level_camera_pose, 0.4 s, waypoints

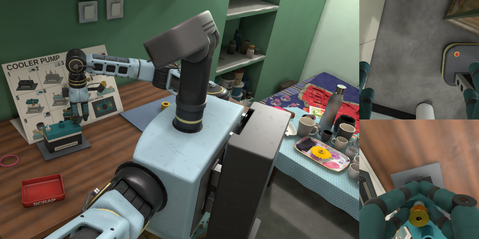R -290 695 1020, 0 100 0, 37 0 -93, 0, tips 18 -5 131, 19 6 132, -19 18 131, -19 -18 131. L -400 590 313, 0 100 0, 44 0 90, 112, tips 19 66 131, 19 -66 131, -19 -66 131, -19 66 131. Base. Camera 811, 6 55 84, 99 -11 0
R427674505500600500537500407000t500500500i500500500m500500500r500500500 L400648328500600500544500590112t500500500i500500500m500500500r500500500 B500500500

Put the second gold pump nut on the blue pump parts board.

R426674507500600500572500431000t500511495i500483491m500485494r500515495
